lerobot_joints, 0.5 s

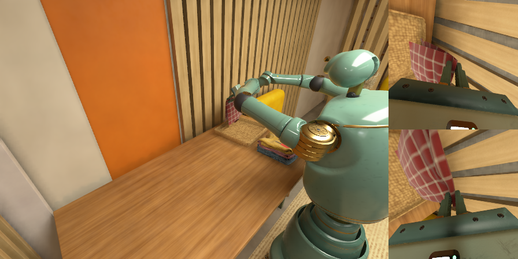R joints 107 23 -89 65 -127 54 -69, 785 -105 1030, 75 27 -61, 59 16 79, 11. L joints 113 7 -99 68 -154 84 149, 744 43 1028, 79 13 -60, 58 15 80, 11. Torso joints 231. Base. Camera -140 819 1477, 76 -42 -50, -51 -86 -6
{"right_j1.pos": 107.1, "right_j2.pos": 22.5, "right_j3.pos": -89.4, "right_j4.pos": 65.2, "right_j5.pos": -127.3, "right_j6.pos": 54.3, "right_j7.pos": -68.6, "right_grip.pos": 10, "left_j1.pos": 113.1, "left_j2.pos": 6.8, "left_j3.pos": -99.5, "left_j4.pos": 67.6, "left_j5.pos": -154.0, "left_j6.pos": 84.2, "left_j7.pos": 148.9, "left_grip.pos": 10, "t1.pos": 231.1, "forward.pos": 0.0, "left.pos": 0.0, "turn_left.pos": 0.0}

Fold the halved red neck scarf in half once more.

{"right_j1.pos": 104.0, "right_j2.pos": 16.7, "right_j3.pos": -87.0, "right_j4.pos": 53.6, "right_j5.pos": -127.3, "right_j6.pos": 45.2, "right_j7.pos": -70.6, "right_grip.pos": 5, "left_j1.pos": 110.2, "left_j2.pos": 4.7, "left_j3.pos": -99.5, "left_j4.pos": 59.4, "left_j5.pos": -158.3, "left_j6.pos": 77.1, "left_j7.pos": 150.1, "left_grip.pos": 6, "t1.pos": 231.2, "forward.pos": 0.0, "left.pos": -0.2, "turn_left.pos": 0.0}
